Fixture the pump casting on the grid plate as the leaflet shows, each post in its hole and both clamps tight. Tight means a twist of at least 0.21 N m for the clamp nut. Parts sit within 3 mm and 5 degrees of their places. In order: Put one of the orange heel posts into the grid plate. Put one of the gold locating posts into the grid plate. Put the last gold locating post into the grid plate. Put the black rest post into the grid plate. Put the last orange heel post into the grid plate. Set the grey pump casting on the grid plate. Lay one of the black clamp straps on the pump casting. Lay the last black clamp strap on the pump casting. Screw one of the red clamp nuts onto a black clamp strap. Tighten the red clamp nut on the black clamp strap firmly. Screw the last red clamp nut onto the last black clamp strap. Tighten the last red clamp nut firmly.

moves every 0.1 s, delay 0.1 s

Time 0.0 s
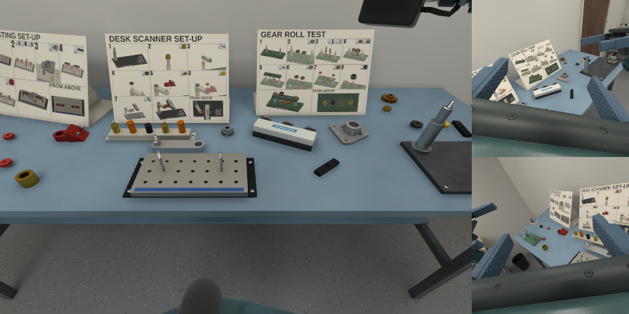C542 R507502321421507561560522576110e601550306 L462497309570508571566530431110e382555277

hold
B505498503
B516492510
B531486519
B543481526
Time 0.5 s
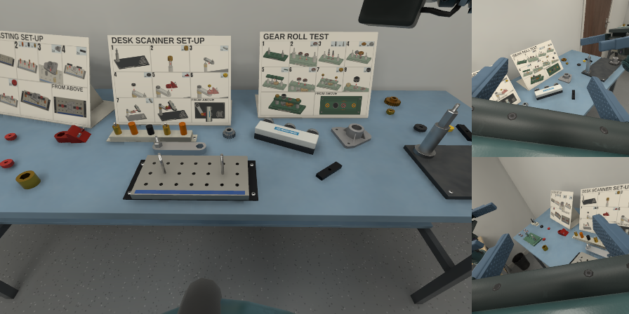C543 R507504319421507560560522577110e602553303 L462500306570507571567531432110e382558274

B547479529
B543481526
B533485520
B517492511
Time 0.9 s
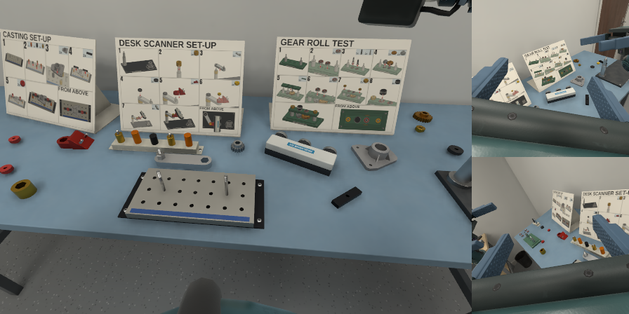C542 R510503321421507561560523576110e605551303 L465498309570508571566530431110e385556276

hold
hold
hold
hold
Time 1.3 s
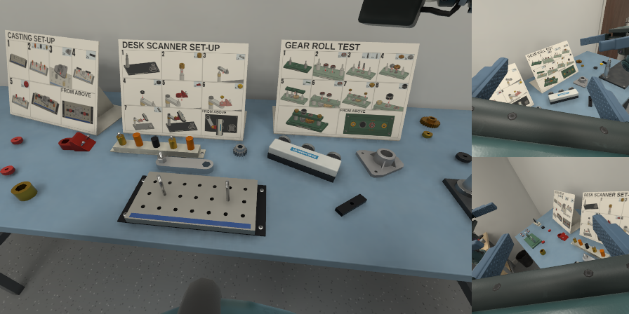C542 R511504321421507560560522577110e606553307 L466499309570507571566530432110e386558278

hold
hold
L500504504499499501460
L501510510497497502460
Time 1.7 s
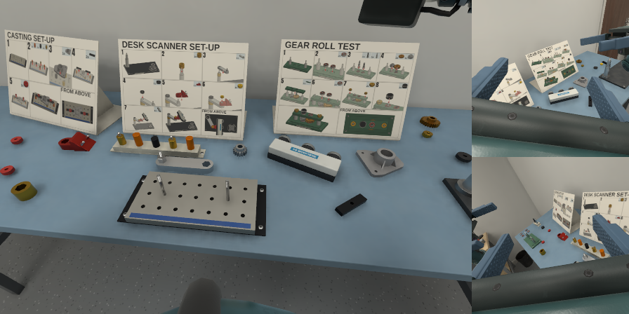C542 R511504321421507561560522577110e606553307 L466500310570508571566530432110e386558278

L502519519494495503460
L502527527492492504460
L503535535489490505460
L503539539487489505463
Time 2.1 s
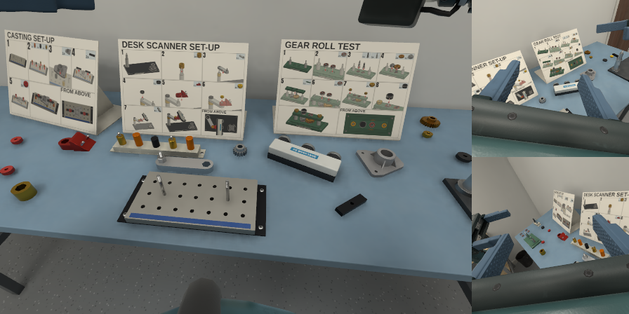C542 R511504322421507561560522577110e606553307 L467508319563518576571527435076e386559278

L503540540487489505500
L503540539487489505500
L502540539486489505500
L502541540486488504500
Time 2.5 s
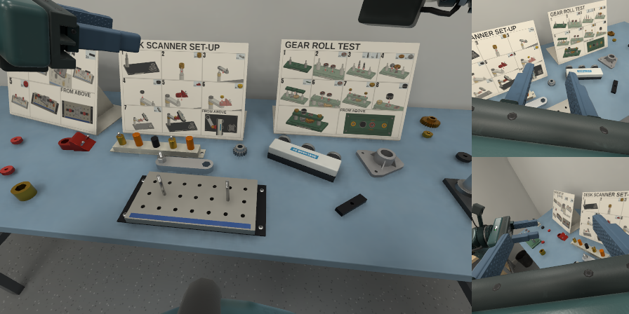C542 R511504321421507561560522576110e606553307 L468525335549537579579521442044e390560282

L503541539486488503500
L503540539486488503500
L503539538486489503500
L503540538486489502500
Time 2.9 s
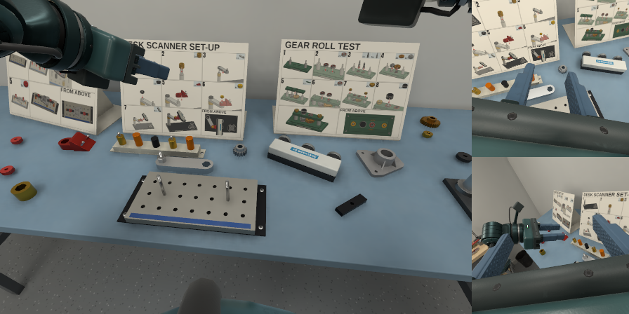C542 R511504322421507561560522576110e606553307 L469542352533555577587514452044e397561288

L503540537487489502500
L503540537487488501500
L503540535487489501500
L503541534487490500500
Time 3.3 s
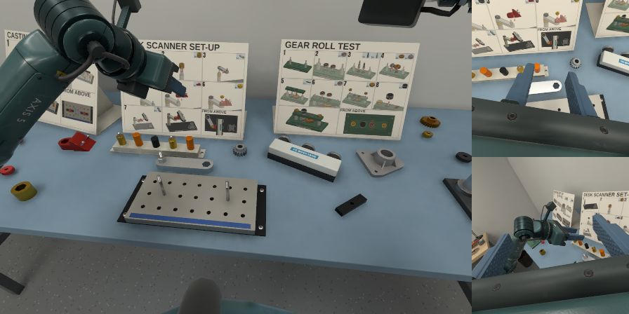C542 R511504322421507561560522576110e606553307 L470559367520570569593508465044e406563294

L503541531488490500500
L504542529489491499500
L503542526491492499500
L502543522492493499500
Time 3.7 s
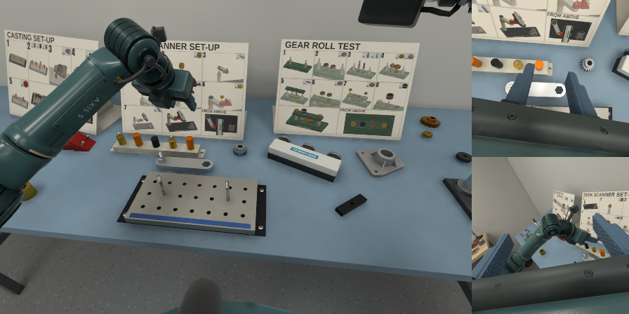C542 R511504321421507561560522576110e606553307 L471576380512581558597503477044e416564299

L502542516494495499500
L502539511496496499500
L501529506e508513498
L500518502
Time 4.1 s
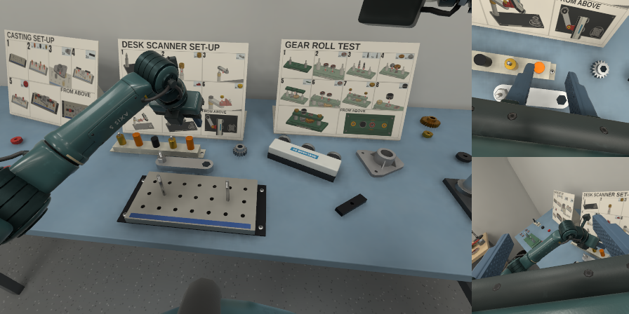C542 R511504321421507561560522577110e606553307 L472593386508585552599500484044e423568300

L501508500
L500502500500500500500
hold
hold
L501500500
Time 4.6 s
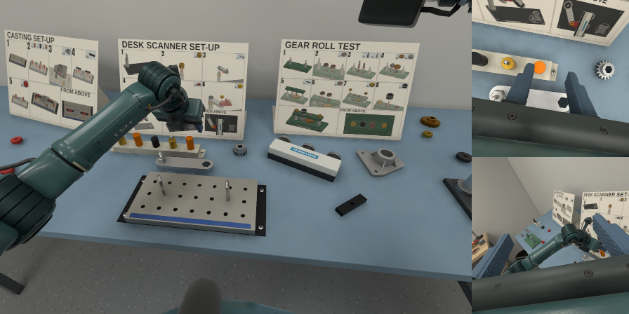C542 R511504322421507561560522577110e606553307 L472596386509585552599500484044e424570300

hold
hold
hold
L497505501
L494511503500499500490
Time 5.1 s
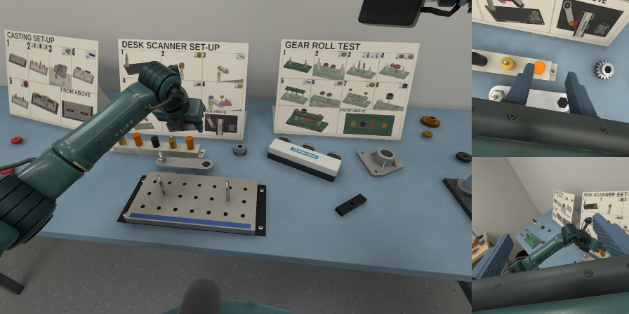C542 R511504322421507561560522577110e606553307 L472596386509585552599500484044e424570300

L491519505500498501500
L491524506500498501500
L495527507
L498527507
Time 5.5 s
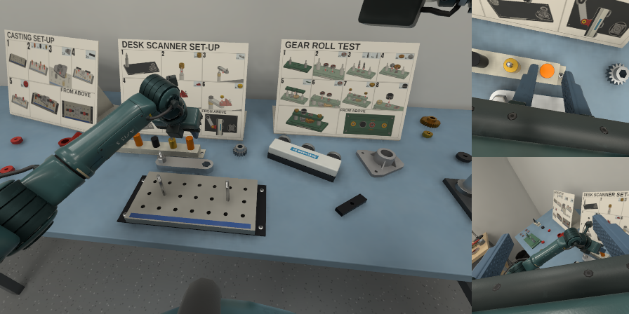C542 R511504322421507561560522577110e606553307 L469604388507585552599501486034e424572299

L501522506
L501516504
L500509502
L500503501
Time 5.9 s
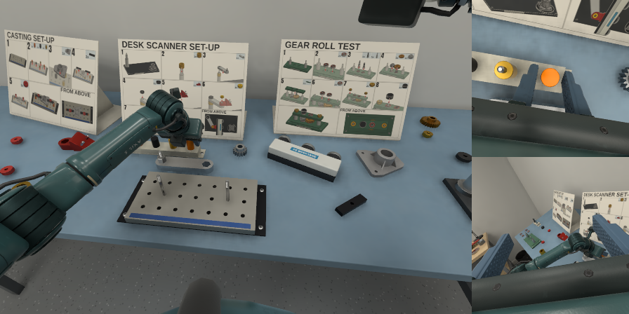C542 R511504322421507561560522577110e606553307 L469613391507585552599501486034e426575298

hold
L500499500500500500466
hold
hold
hold
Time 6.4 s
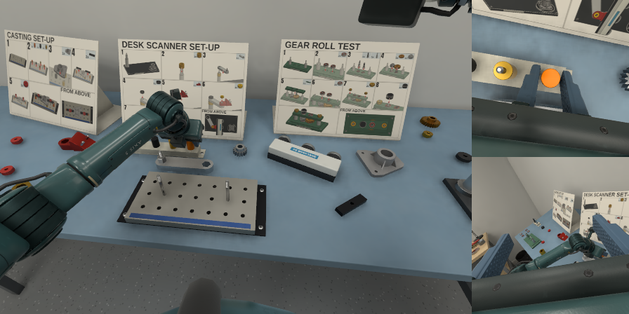C542 R511504322421507561560522577110e606553307 L469613391507585552599501486024e426575298

hold
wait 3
L501494500
L501486500
L503472499500499500500
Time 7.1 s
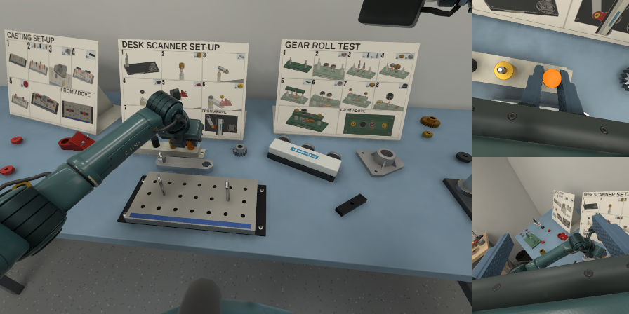C542 R511504322421507561560522577110e606553307 L469612391507585552599501486021e426575298

L508461497
L519458493500498500500
L532463487500496500500
L542476482500495500500
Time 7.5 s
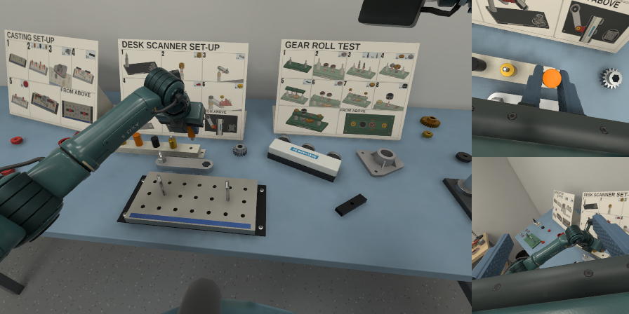C542 R511504321421507561560522577110e606553307 L473598389506585552599501487021e427569301

L548488478500495500500
L548497473500494500500
L545498467500493499500e520498503
L538500460500493499500e510492504
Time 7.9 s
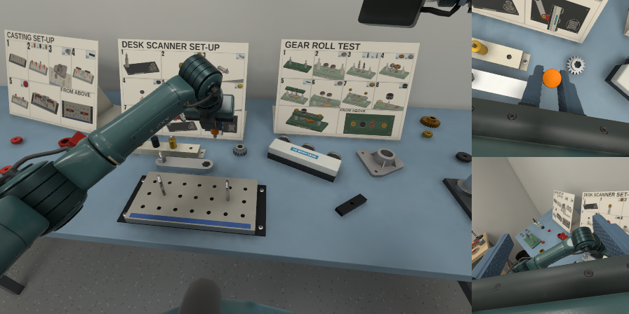C542 R511504322421507561560522577110e606553307 L491592380502585553600501495021e437568304

L530500454500494500500e503490504
L521501449500494500500e497487504
L514502447499494500500e494484504
L509509448499494500500e494482504
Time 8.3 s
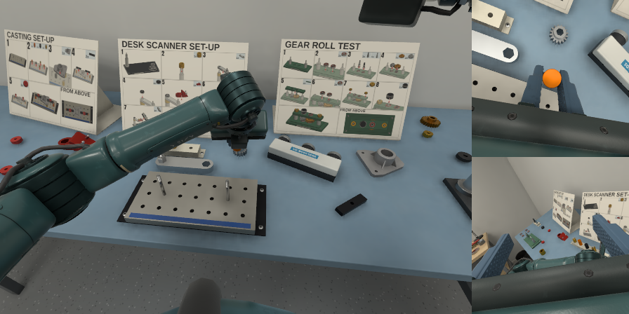C542 R511504322421507561560522577110e606553307 L505591362497584554600501505021e439564305

L507518453499494500500e497490502
L504528465499496500500e501504499
L503534477499498500500e500509498
L501530488499499500500e499504499
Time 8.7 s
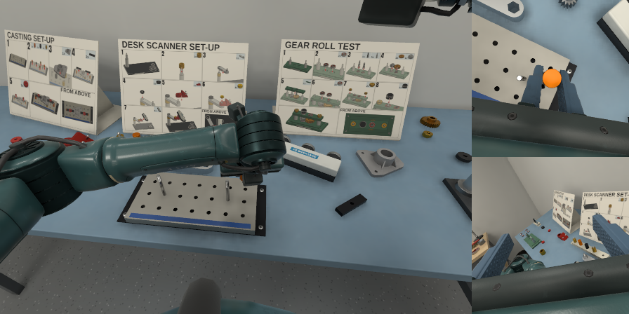C542 R511504321421507561560522577110e606553307 L508598343493584553599501513021e437561306

L500519496e499499500
L499509500
hold
hold
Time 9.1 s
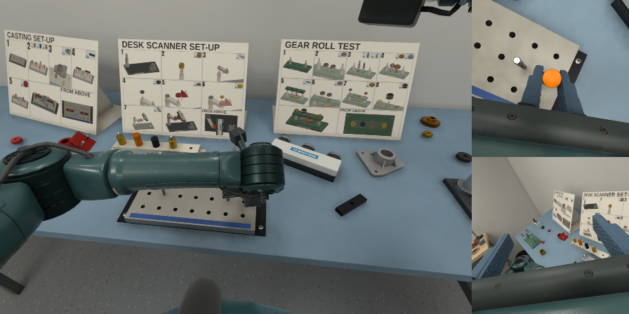C542 R511504321421507561560522577110e606553307 L508607340492585552599501514021e437562305

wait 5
L499501500
L499502500500499499500
L499503500
L500504500
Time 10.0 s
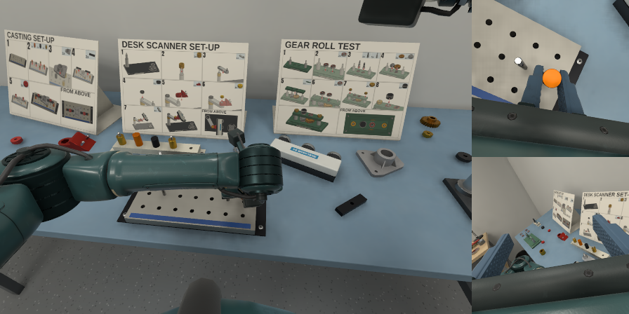C542 R511504322421507561560522577110e606553307 L508608340492585552599500514021e437562305

L500505500
L500505500
L500505500
L500506500
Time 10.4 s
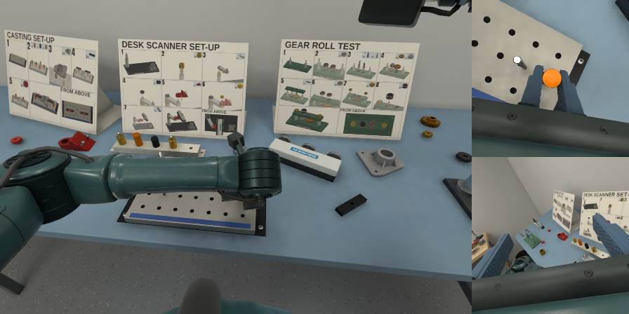C542 R511504322421507561560522577110e606553307 L508610340493585552599500514021e437563305

L500506500
L500505500
L500505500
L500505500
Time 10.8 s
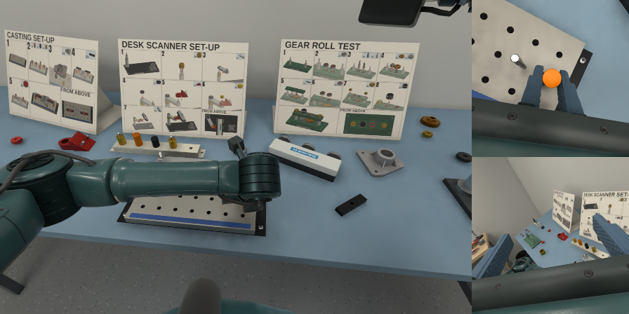C542 R511504322421507561560522577110e606553307 L508612340493585552599500514021e437564305

L500504500
hold
hold
hold
L500500500
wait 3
L500500500500500500511
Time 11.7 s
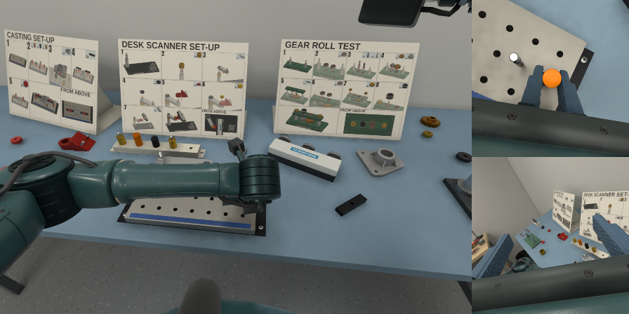C542 R511504322421507561560522577110e606553307 L508613340493585552599500514021e437565305

hold
hold
hold
L500498500
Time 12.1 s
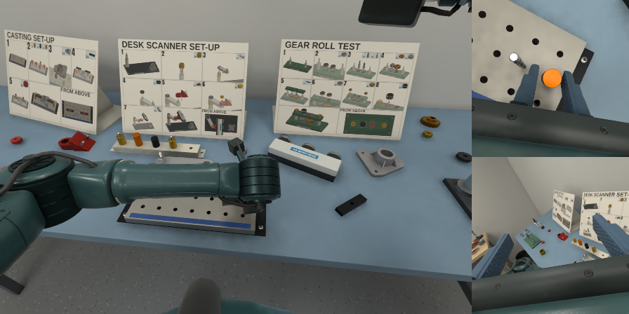C542 R511504322421507561560522577110e606553307 L508613340492585552599500514032e437565305

L500493500
L500484500
L499470500
L496461503
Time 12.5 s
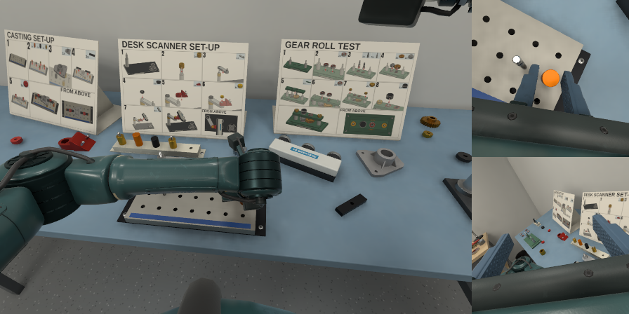C542 R511504322421507561560522577110e606553307 L508609340492585552599500514032e437563305

L487461512
L476469523500500500512
L465482532
L460493537
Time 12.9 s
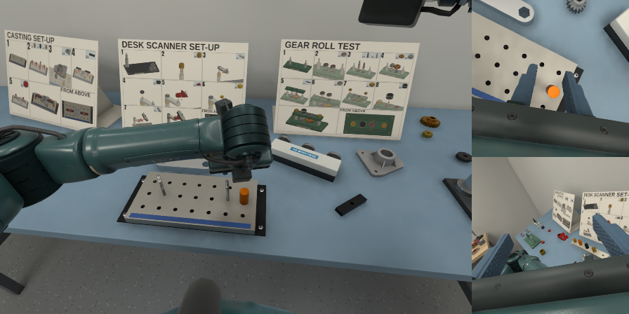C542 R511504322421507561560522577110e605553307 L501594346493585552599500514040e432556306

L459499539
L459500539
L459500538500501500500
L458499538
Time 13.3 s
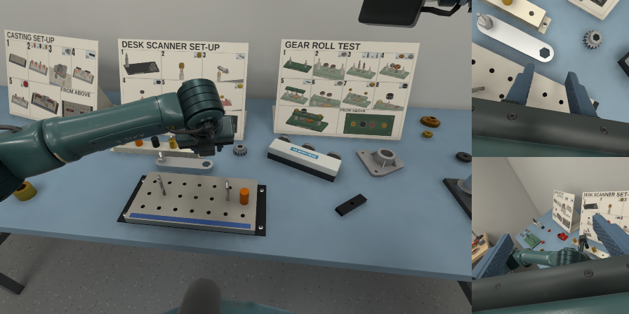C542 R511504322421507561560522577110e606553307 L484593362493585552599500514044e421554303

L458499539
L459500538
L460501538500500501500
L462504535
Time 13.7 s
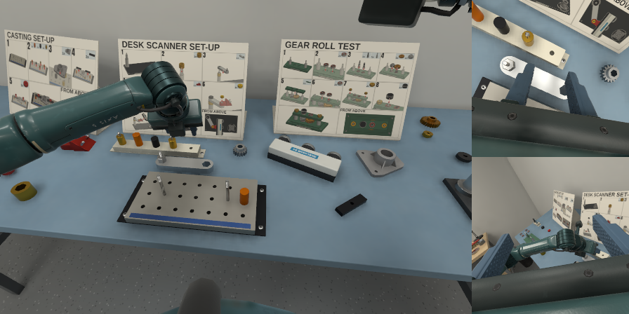C542 R511504322421507561560522577110e606553307 L466593378493585552599500513044e414553301

L469512528
L479518519
L491519509
L498514503501501500500
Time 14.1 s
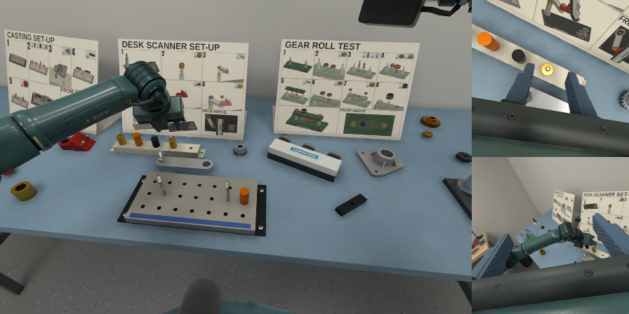C542 R511504322421507561560522577110e606553307 L455598389493585552599500513044e414554300

L500507500
hold
hold
L500507501500500500490
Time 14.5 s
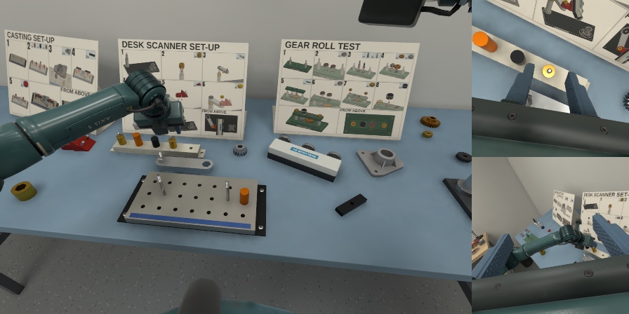C542 R511504321421507561560522577110e606553307 L455601389494585552599500512044e414555300

L500514502
L500522504
L500526506
L500525506499499500500
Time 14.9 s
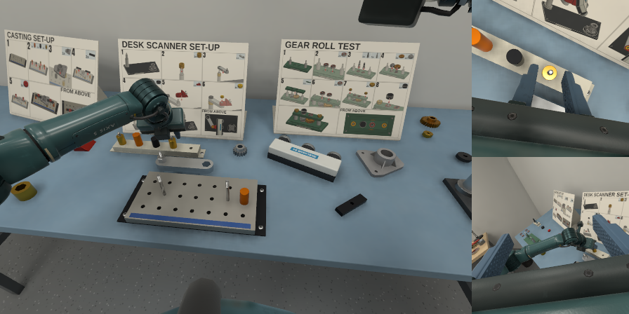C542 R511504321421507561560522577110e606553307 L455608390493585552599500512034e415558300

L500517505
L500509503
hold
hold
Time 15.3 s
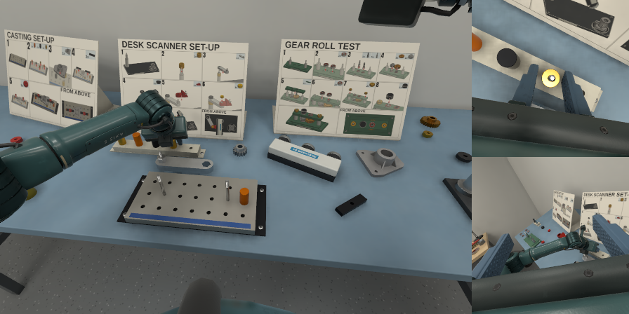C542 R511504321421507561560522577110e606553307 L455614392493586551599500513034e418561301

L500499500500500500466
hold
hold
hold
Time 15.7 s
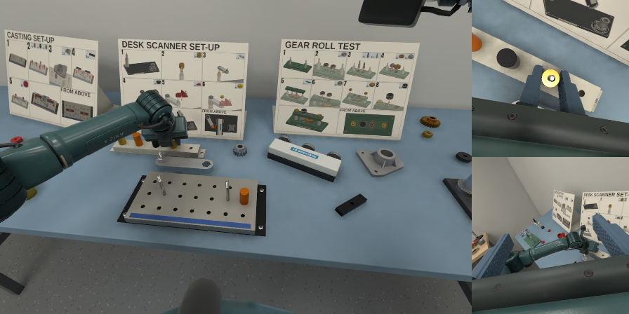C542 R511504321421507561560522577110e606553307 L455614392493586551599500513022e418561301

hold
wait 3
L500494500
L501486499
L503472496501502500500
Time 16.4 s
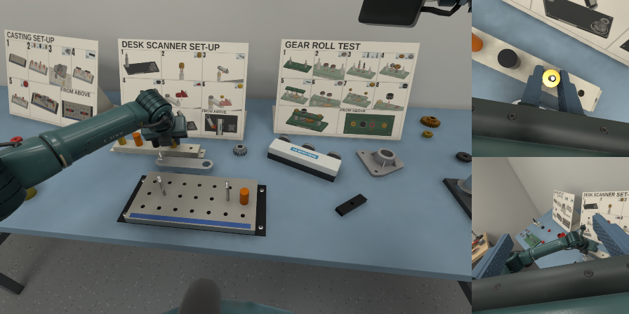C542 R511504322421507561560522577110e606553307 L455613392493586551599500513021e418561301

L508464492500504500500
L518463481500507500500
L527470469500511500500
L534480461500514500500
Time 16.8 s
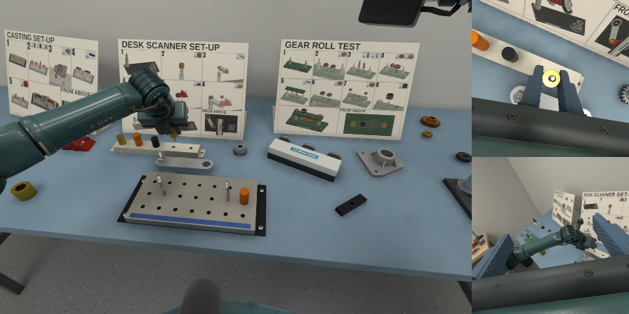C542 R511504322421507561560522577110e606553307 L460599386497585552600500506021e414555300

L537490458499515500500
L539498457499515500500e494499497
L539503456499515500500
L537508457499515500500
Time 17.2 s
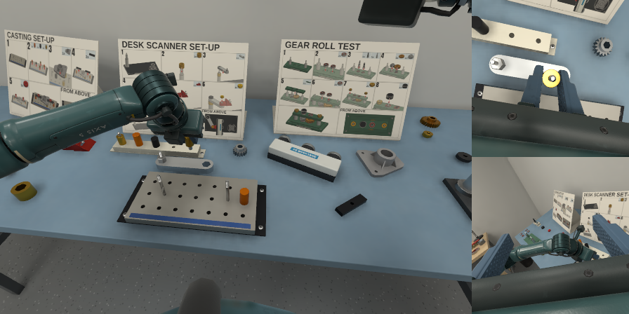C542 R511504322421507560560522577110e606553307 L475595369508585552599500484021e409554298

L534514460499514500500
L528523468500512500500
L521528477500509500500
L511527487
